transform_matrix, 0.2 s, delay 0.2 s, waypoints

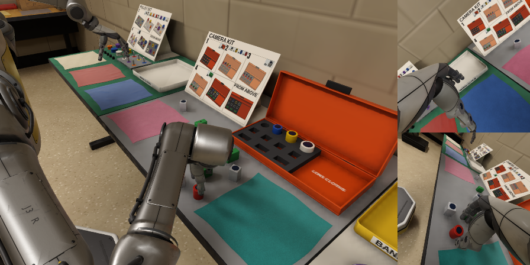R 460 -301 56, 0 0 -100, 43 91 0, 47, tips 13 19 134, 26 82 136, 6 82 136, -11 43 71. L 494 484 179, 0 0 -100, -100 0 0, 104, tips 9 10 133, 25 -112 135, 6 -113 135, -11 -113 131. Base. Camera 174 -764 585, 44 71 -56, 85 -53 0
right matrix: -0.905 0.425 -0.001 0.460 0.425 0.905 0.000 -0.301 0.001 0.000 -1.000 0.056; gripper: 0.047; thumb: 0.013 0.019 0.134; index: 0.026 0.082 0.136; middle: 0.006 0.082 0.136; ring: -0.011 0.043 0.071
left matrix: -0.002 -1.000 -0.001 0.494 -1.000 0.002 0.000 0.484 0.000 0.001 -1.000 0.179; gripper: 0.104; thumb: 0.009 0.010 0.133; index: 0.025 -0.112 0.135; middle: 0.006 -0.113 0.135; ring: -0.011 -0.113 0.131
base: 0.000 0.000 0.000

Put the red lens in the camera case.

right matrix: -0.902 0.431 0.000 0.461 0.431 0.902 -0.007 -0.300 -0.003 -0.006 -1.000 0.039; gripper: 0.048; middle: 0.007 0.082 0.136; ring: -0.011 0.044 0.071
left matrix: 0.001 -1.000 0.000 0.494 -1.000 -0.001 0.001 0.485 -0.001 0.000 -1.000 0.179
